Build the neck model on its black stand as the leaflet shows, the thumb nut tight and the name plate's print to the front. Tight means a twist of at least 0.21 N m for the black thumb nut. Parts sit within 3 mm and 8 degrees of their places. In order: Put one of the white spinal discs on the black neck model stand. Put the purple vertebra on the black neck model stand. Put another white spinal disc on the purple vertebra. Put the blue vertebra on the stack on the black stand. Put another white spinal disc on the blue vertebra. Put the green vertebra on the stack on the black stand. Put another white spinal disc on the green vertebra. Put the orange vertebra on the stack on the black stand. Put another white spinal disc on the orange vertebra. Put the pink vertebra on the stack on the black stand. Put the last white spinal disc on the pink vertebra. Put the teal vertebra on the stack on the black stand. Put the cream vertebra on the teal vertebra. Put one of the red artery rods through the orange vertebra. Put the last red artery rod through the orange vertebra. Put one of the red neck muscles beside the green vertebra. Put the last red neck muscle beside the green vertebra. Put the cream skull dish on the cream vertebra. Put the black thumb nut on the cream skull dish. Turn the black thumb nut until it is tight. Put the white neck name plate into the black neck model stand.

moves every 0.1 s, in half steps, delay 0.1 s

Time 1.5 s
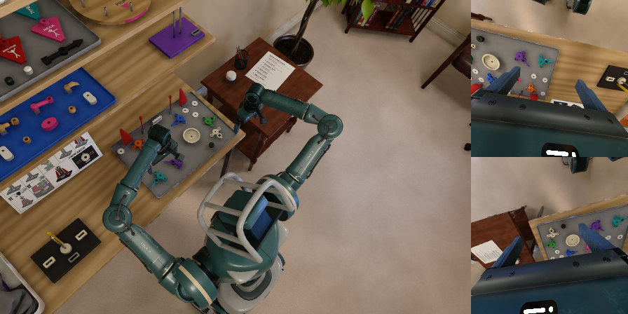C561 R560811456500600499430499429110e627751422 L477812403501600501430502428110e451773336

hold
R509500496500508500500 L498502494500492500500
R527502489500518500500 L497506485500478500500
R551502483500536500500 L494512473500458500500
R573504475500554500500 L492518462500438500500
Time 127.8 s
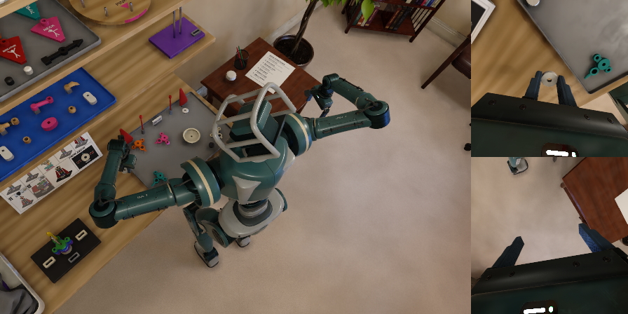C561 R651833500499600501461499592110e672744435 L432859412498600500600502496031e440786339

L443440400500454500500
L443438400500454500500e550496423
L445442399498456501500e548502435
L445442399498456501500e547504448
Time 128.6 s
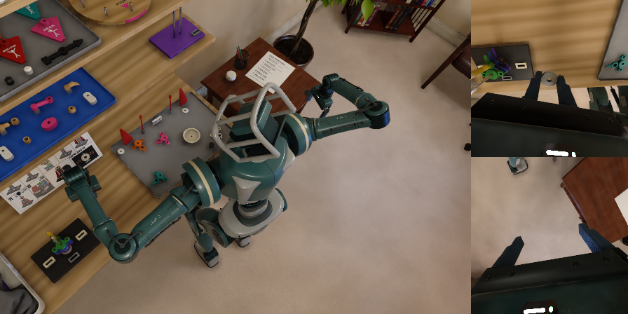C561 R651833500499600501461499592110e672744435 L407834370499600500581501558031e458786314

L436464394498468501500
L433476395498474501500
L431490396498482501500
L433500401498490501500
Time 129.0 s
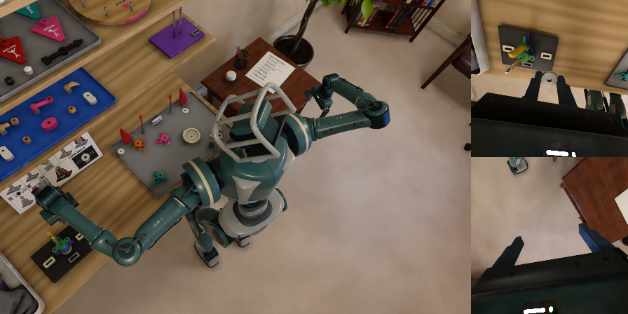C561 R651833500499600501461499592110e672744435 L393828347500600500568500574031e459786313

L445506422e483498517
L461506448e484502515
L478504476499500503500e492502507
hold
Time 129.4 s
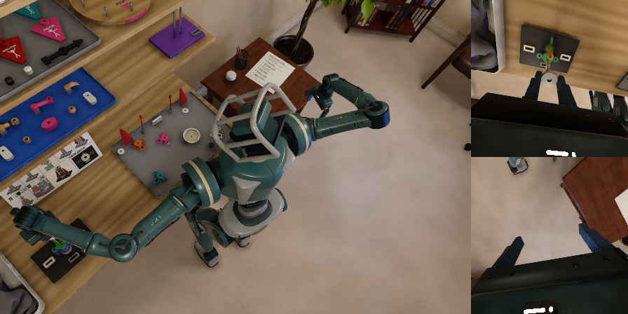C561 R651833500499600501461499592110e672745435 L385829335500600500566501575031e457786316

hold
hold
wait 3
L501502502
L500502504
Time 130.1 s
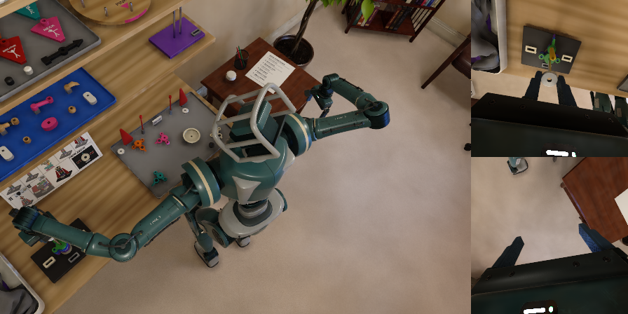C561 R651833500499600501461499592110e672745435 L385830335499600499566501575031e457786316

L497504503
L498506501
L500508500
L500510500
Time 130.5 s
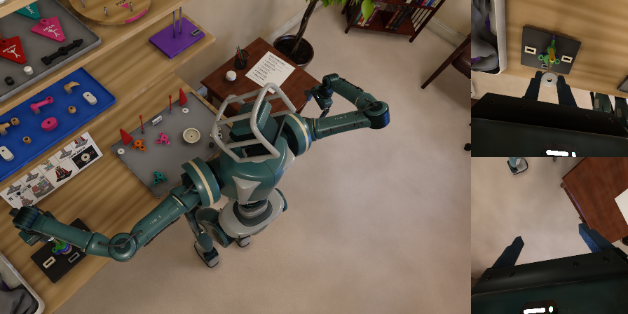C561 R651833500499600501461499592110e672745435 L384831336499600499566501575031e456786316

L500512500
L500512500
L500510500
L500510500
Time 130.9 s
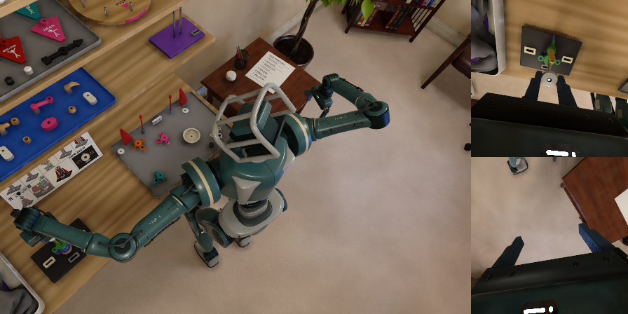C561 R651833500499600501461499592110e672745435 L384833336499600499566501575031e457786316

L502512499
L502512499
L500510500
L500510500
